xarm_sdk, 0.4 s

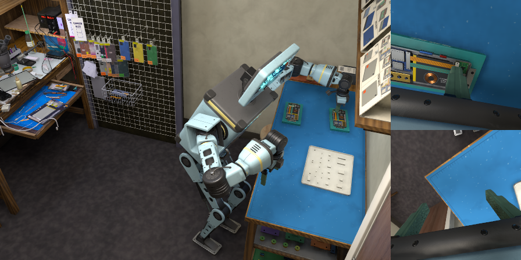R 389 -212 1057, 0 0 -100, 0 100 0, 110. L 387 664 892, 0 0 -100, -42 91 0, 0. Base. Camera 850 -1358 2329, -47 60 -65, 79 61 0
right.set_servo_cartesian([388.9, -212.2, 1056.7, 180.0, 0.1, -180.0])
right.set_gripper_position(850)
left.set_servo_cartesian([386.8, 663.7, 891.7, 179.8, -0.2, -155.3])
left.set_gripper_position(0)
base.move(0.0, 0.0, 0.0)

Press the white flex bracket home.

right.set_servo_cartesian([388.9, -212.4, 1056.7, 180.0, 0.1, -180.0])
left.set_servo_cartesian([387.4, 663.3, 884.5, 179.8, -0.2, -155.3])
